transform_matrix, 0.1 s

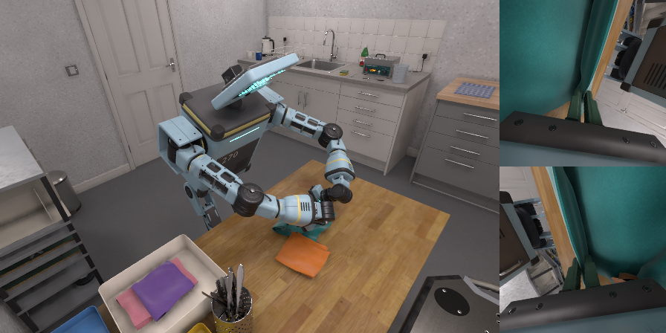R 394 4 793, -76 -13 -64, 63 10 -77, 9. L 366 164 792, -82 -14 -56, -55 -10 83, 7. Base. Camera 917 -710 1651, -61 58 -54, 71 70 -4
right matrix: -0.163 0.627 -0.762 0.394 0.987 0.105 -0.125 0.004 0.001 -0.772 -0.636 0.793; gripper: 0.009
left matrix: 0.170 -0.552 -0.816 0.366 -0.985 -0.096 -0.141 0.164 -0.001 0.828 -0.560 0.792; gripper: 0.007
base: 0.000 0.000 0.000

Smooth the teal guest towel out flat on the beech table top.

right matrix: -0.164 0.616 -0.771 0.401 0.986 0.100 -0.130 0.005 -0.003 -0.782 -0.624 0.790; gripper: 0.008
left matrix: 0.166 -0.550 -0.818 0.374 -0.986 -0.096 -0.136 0.166 -0.004 0.829 -0.559 0.788; gripper: 0.006
